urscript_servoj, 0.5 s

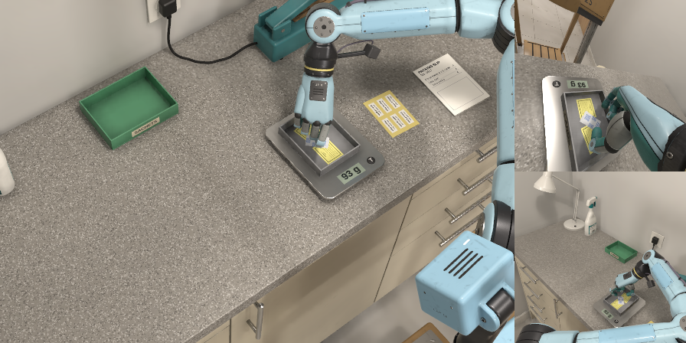R joints 50 76 85 104 -40 80 -91, 675 -12 967, 0 0 -100, -74 67 0, 26, tips 16 19 107, 16 75 108, 6 44 74, -10 40 66, -22 40 59. Torso joints 664. Camera -52 769 2421, 42 -35 -84, -61 -79 4
servoj([0.8718, 1.3281, 1.4772, 1.8229, -0.7044, 1.3998, -1.5941])
rq_move(186)
set_thumb([0.016, 0.019, 0.107])
set_index([0.016, 0.075, 0.108])
set_middle([0.006, 0.044, 0.074])
set_ring([-0.010, 0.040, 0.066])
set_little([-0.022, 0.040, 0.059])
set_torso([0.664])

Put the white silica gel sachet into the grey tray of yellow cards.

servoj([0.8816, 1.2369, 1.5774, 1.7789, -0.5963, 1.4907, -1.5692])
rq_move(187)
set_middle([0.006, 0.044, 0.073])
set_little([-0.021, 0.040, 0.059])
